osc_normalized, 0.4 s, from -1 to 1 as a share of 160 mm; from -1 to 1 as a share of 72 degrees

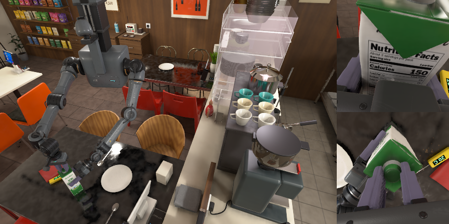R 668 -106 241, 1 -1 -100, 22 -98 1, 26. L 676 -112 129, 75 -61 -26, -63 -78 0, 72. Base. Camera 1261 613 1212, -77 -10 -63, -10 99 -3

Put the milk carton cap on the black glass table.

[0.000, 0.000, 0.000, -0.001, 0.000, 0.277, 0.61, 0.000, 0.000, 0.000, 0.000, 0.000, 0.000, -0.42, 0.000, 0.000, 0.000]
